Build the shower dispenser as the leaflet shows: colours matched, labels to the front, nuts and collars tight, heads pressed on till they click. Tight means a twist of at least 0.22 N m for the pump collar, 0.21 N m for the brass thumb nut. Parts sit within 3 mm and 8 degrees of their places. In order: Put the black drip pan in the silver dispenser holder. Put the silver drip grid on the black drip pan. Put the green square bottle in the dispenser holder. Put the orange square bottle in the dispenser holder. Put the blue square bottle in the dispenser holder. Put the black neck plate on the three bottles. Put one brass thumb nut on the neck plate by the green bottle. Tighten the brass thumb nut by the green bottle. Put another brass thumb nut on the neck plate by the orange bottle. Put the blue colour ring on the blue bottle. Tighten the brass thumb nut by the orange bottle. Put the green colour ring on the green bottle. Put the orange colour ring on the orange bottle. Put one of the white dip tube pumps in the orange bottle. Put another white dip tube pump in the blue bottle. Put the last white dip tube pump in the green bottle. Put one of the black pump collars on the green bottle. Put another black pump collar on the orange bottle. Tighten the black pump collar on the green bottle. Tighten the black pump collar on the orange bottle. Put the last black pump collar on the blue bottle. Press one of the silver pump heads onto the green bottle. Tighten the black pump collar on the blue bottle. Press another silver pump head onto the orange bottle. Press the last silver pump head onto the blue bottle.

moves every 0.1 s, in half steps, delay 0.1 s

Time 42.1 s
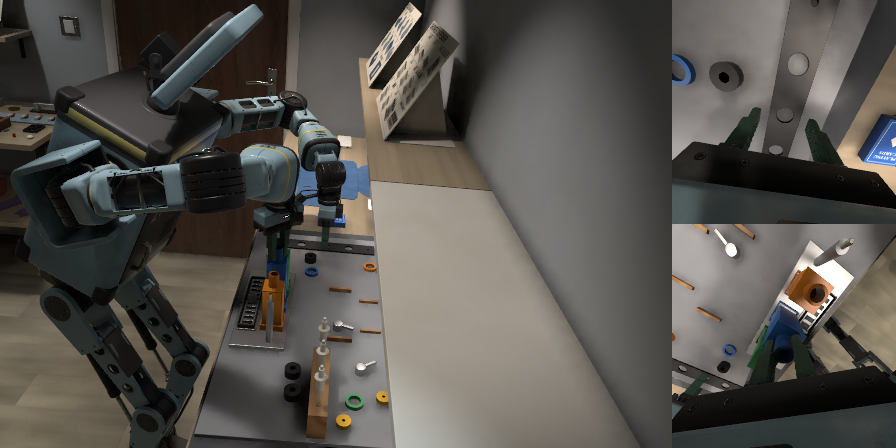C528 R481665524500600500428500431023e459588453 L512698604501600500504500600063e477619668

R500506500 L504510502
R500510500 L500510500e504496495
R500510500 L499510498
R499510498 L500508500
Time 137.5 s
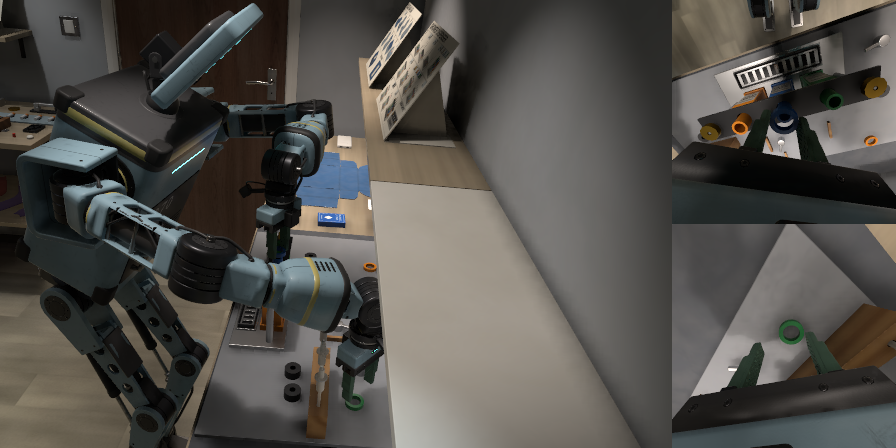C528 R529697452500600500433500426059e455620438 L482662524501600501552498585037e498604598

R497500495 L500500500
hold
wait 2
R501504502 L500504500
R501510502 L501508502499500498500
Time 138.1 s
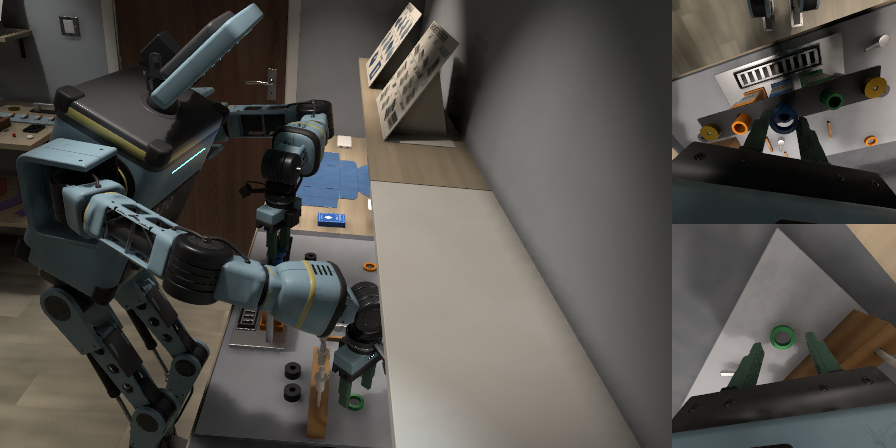C528 R528697451500600500433500426059e455620438 L482662524501600501552498585037e498604598

R501512502 L501512502
R501510502502502499500 L500512500
R501510502 L500510500
R500510500 L500510500
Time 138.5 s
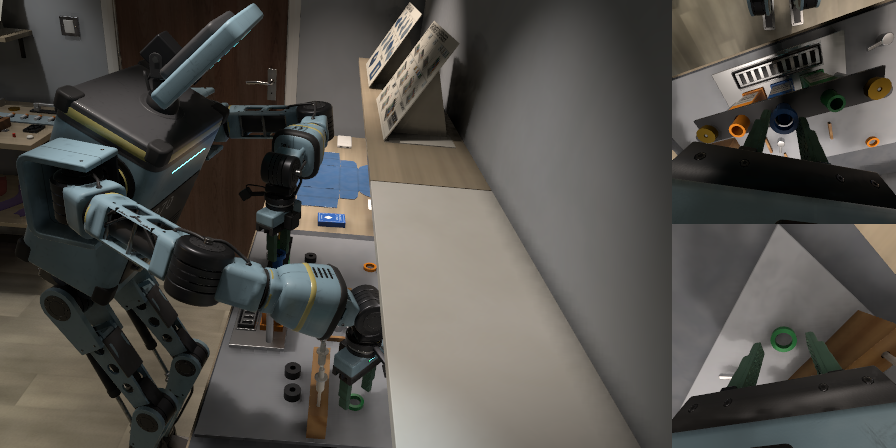C528 R528699451500600501432501426059e455621438 L483665524502600501552498585037e498605599

R501512502 L500510500
R500512500 L500510500
R500510500 L500512500
R500508500499500498460 L500512500
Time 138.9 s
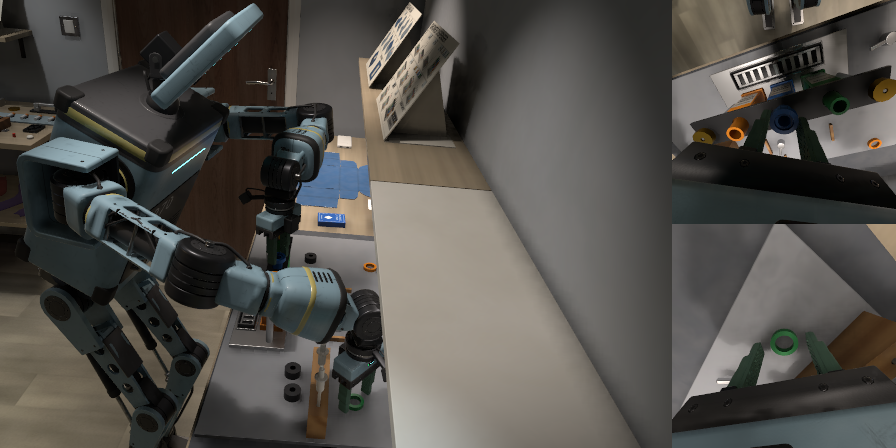C528 R528702451500600501432501426059e455623439 L483667524502600501552498585037e498607598

R500506500500500500460 L500510500
R499502498498500501460 L500510500e500498500
L500510500
R500500500500500500460 L500510500
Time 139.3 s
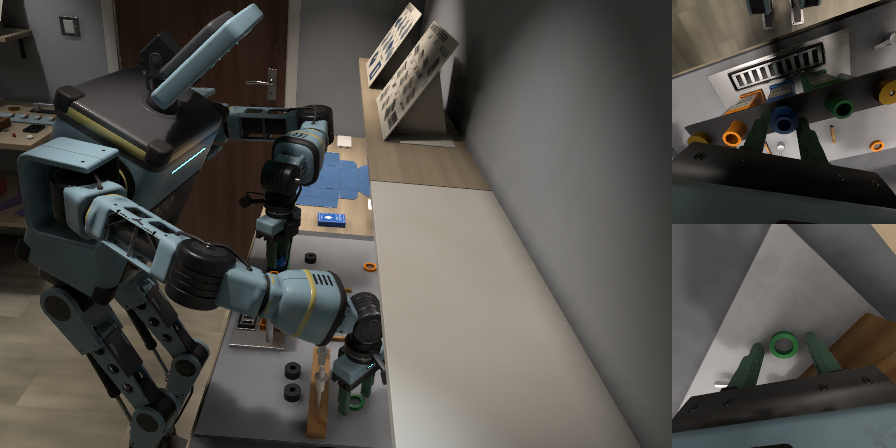C528 R528703451500600500432500426048e456623439 L483669524502600501552498585037e498607598

R500500500500500500460 L500510500
R500500500 L500510500
hold
hold
